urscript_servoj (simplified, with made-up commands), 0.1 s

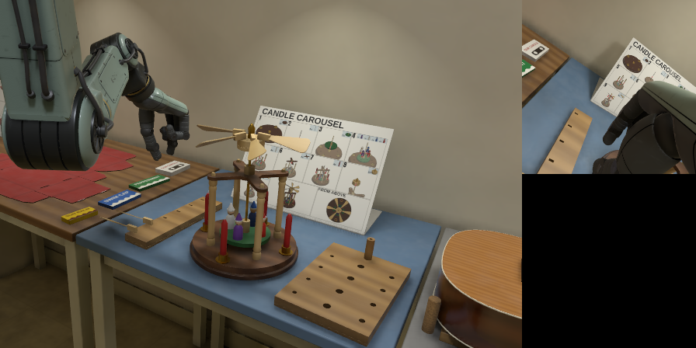R joints -35 8 99 -27 -74 41, 575 246 219, 8 -1 -100, 99 -12 8, 10, tips 19 36 148, 21 77 150, 8 52 89, -13 48 79. Torso joints 844. Base. Camera -185 -415 527, 83 44 -34, 49 -87 7
servoj([-0.6045, 0.1312, 1.7212, -0.4743, -1.2994, 0.7195])
rq_move(232)
set_thumb([0.019, 0.036, 0.148])
set_index([0.021, 0.077, 0.150])
set_middle([0.008, 0.052, 0.089])
set_ring([-0.013, 0.048, 0.079])
set_torso([0.844])
set_base([0.000, 0.000, 0.0000])

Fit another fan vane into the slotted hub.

servoj([-0.6524, 0.1410, 1.5452, -0.5306, -1.1820, 0.8647])
set_thumb([0.020, 0.036, 0.148])
set_index([0.021, 0.076, 0.150])
set_middle([0.008, 0.053, 0.089])
set_base([0.000, 0.000, 0.0003])
